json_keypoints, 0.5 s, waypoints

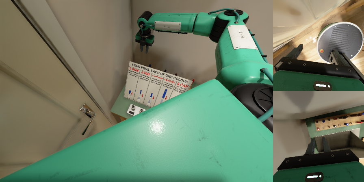R 665 -357 1077, 4 -5 -100, -77 -63 1, 27. L 130 289 646, 0 0 -100, 0 -100 0, 110. Base. Head -26 60. Camera 113 -29 1621, 45 -22 -87, -43 -90 0
{"right": {"points": [660.7, -351.3, 1196.7, 683.0, -342.6, 1076.8, 646.9, -372.2, 1077.0]}, "left": {"points": [130.0, 289.2, 766.2, 130.3, 224.2, 646.2, 130.3, 354.2, 646.2]}, "base": [0.0, 0.0, 0.000], "head": [-0.450, 1.050]}

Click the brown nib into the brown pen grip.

{"right": {"points": [690.9, -388.6, 1035.5, 714.3, -380.1, 915.8, 679.5, -411.2, 915.9]}, "left": {"points": [129.8, 289.3, 766.3, 130.0, 224.2, 646.3, 130.0, 354.2, 646.2]}, "base": [-0.1, 0.0, 0.000]}
